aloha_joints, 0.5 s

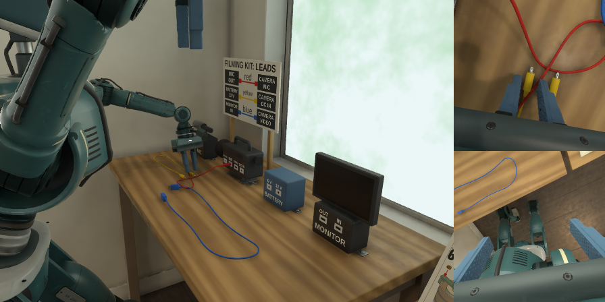R joints 148 32 -96 88 -40 115 -115, 322 -144 498, 0 0 -100, 0 -100 0, 110. L joints 83 80 -101 88 104 -66 -67, 427 461 29, 9 -25 -96, -94 -35 0, 23. Torso joints 340. Base. Camera 204 -775 501, 27 91 -31, 96 -28 0
[1.443, 1.397, -1.756, 1.528, 1.823, -1.143, -1.173, 0.21, 2.579, 0.565, -1.671, 1.531, -0.690, 2.010, -2.011, 1.00, 0.340, 0.000, 0.000, 0.000]

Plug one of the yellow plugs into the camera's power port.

[1.418, 1.384, -1.762, 1.513, 1.823, -1.116, -1.182, 0.21, 2.579, 0.565, -1.671, 1.531, -0.690, 2.009, -2.011, 1.00, 0.340, 0.000, 0.000, 0.000]
